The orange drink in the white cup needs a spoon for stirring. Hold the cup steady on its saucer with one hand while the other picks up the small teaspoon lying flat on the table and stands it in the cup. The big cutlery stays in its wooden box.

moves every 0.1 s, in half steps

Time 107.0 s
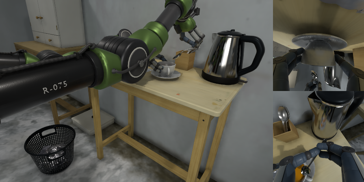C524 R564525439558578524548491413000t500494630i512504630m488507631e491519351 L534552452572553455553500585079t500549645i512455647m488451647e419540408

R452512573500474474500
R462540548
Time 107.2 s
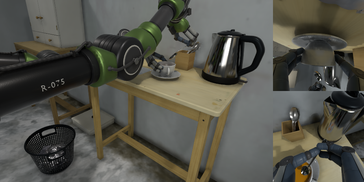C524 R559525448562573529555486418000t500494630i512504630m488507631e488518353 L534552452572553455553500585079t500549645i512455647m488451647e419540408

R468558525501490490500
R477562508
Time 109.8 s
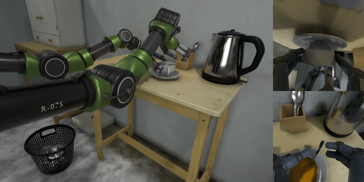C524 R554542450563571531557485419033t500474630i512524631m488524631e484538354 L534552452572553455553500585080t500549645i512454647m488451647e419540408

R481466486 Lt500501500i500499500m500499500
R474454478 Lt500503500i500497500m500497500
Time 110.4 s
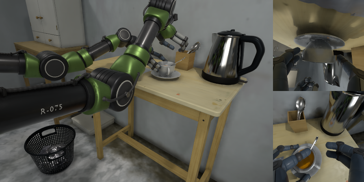C524 R547528441563571531557485419034t500474630i512525631m488525631e483540354 L532551453572553455553500585105t500562646i512440647m488438647e418541409

R478448438 L449462528m500489500
R486462448499502503500 L437452535
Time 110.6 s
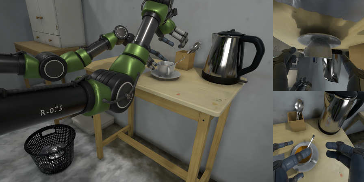C524 R545524436563571531557485419034t500474630i512525631m488525631e484541353 L528548456572553455553500585120t500570645i512432647m488432647e417542410

R491476460 L429444541
L424440544
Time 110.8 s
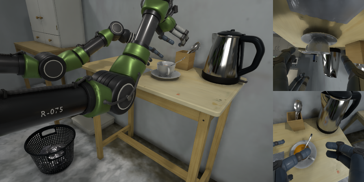C524 R544522433563571531556485419034t500474630i512525631m488525631e484542352 L522543459572553455553500585122t500570645i512431647m488431647e415543412

L427440542
L437442535
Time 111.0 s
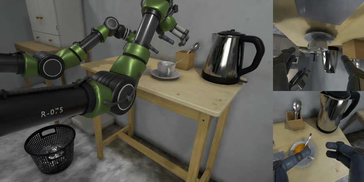C524 R544522433563572531556485419034t500474630i512525631m488525631e484542352 L516538463572553455553500585122t500570645i512431647m488431647e412543415

L448448530
L462456522
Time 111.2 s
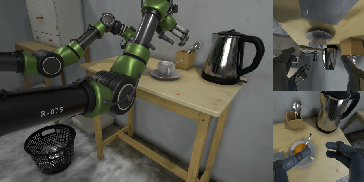C524 R544522433563572530556485419034t500474630i512525631m488525631e484542352 L512534466572553455553500585122t500570645i512431647m488431647e410542417

L474468514
L484482505
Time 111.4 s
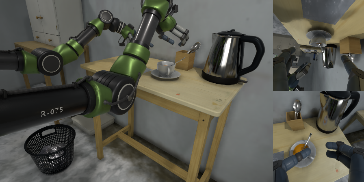C524 R544522433563572530556485419034t500474630i512525631m488525631e484542352 L510532467572553455553500585122t500570645i512431647m488431647e409540418

hold
hold
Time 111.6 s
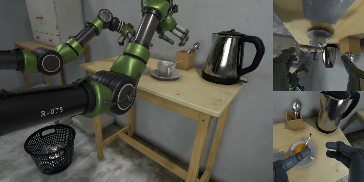C524 R544522433563572530556485419034t500474630i512525631m488525631e484542352 L510531467572553455553500585122t500570645i512431647m488431647e409540419

hold
hold
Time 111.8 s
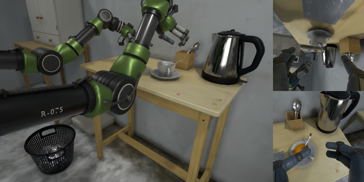C524 R544522433563572530556485419034t500474630i512525631m488525631e484542352 L510531467572553455553500585122t500570645i512431647m488431647e409540419

hold
L501498497
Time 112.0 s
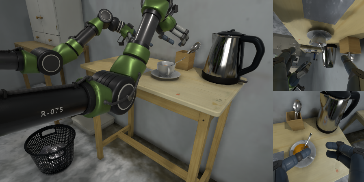C524 R544522433563572530556485419034t500474630i512525631m488525631e484542352 L510531467572553455553500585122t500570645i512431647m488431647e409540419

R500498496
hold
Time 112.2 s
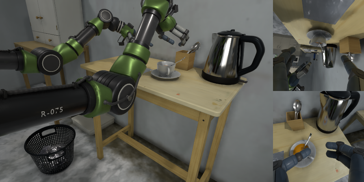C524 R544522433563572530556485419034t500474630i512525631m488525631e484542352 L510531467572553455553500585122t500570645i512431647m488431647e409540419

hold
hold
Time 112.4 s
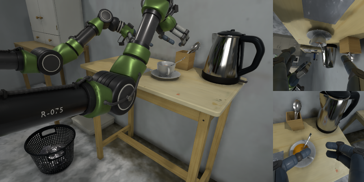C524 R544522432563572530556485419034t500474630i512525631m488525631e485542352 L510531467572553455553500585122t500570645i512431647m488431647e409540419

hold
hold
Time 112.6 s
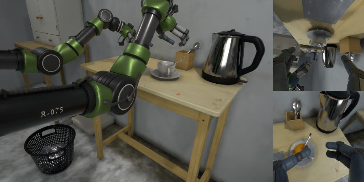C524 R544522432563572530556485419034t500474630i512525631m488525631e485542352 L510531467572553455553500585122t500570645i512431647m488431647e409540419

hold
hold
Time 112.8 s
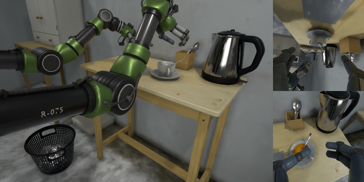C524 R544522432563572530556485419034t500474630i512525631m488525631e485542352 L510531467572553455553500585122t500570645i512431647m488431647e409540419

hold
hold
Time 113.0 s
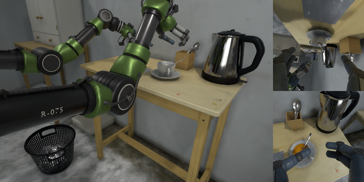C524 R544522432563572530556485419034t500474630i512525631m488525631e485542352 L510531467572553455553500585122t500570645i512431647m488431647e409540419

hold
hold
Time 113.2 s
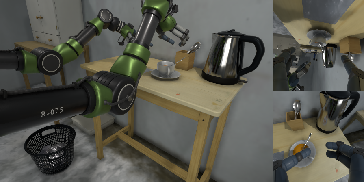C524 R544522432563572530556485419034t500474630i512525631m488525631e485542352 L510531467572553455553500585122t500570645i512431647m488431647e409540419

hold
hold
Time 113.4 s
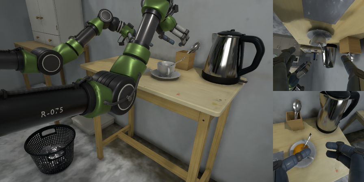C524 R544522432563572530556485419034t500474630i512525631m488525631e485542352 L510531467572553455553500585122t500570645i512431647m488431647e409540419

hold
hold
